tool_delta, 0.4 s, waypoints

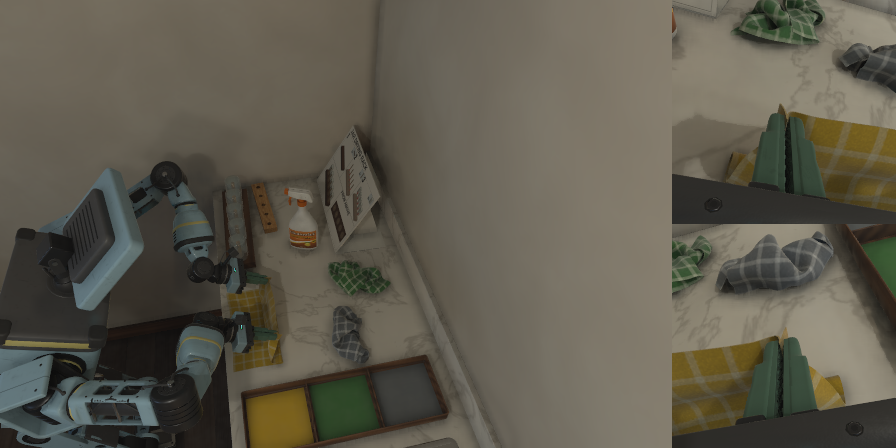R -180 1299 815, 86 47 19, 22 0 -98, 2. L -227 1297 1021, 86 47 20, 23 0 -97, 2. Base. Camera 1396, 1 71 70, 100 -1 0

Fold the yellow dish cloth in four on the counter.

R472500486500504500499 L471499487500504501498 B500500500
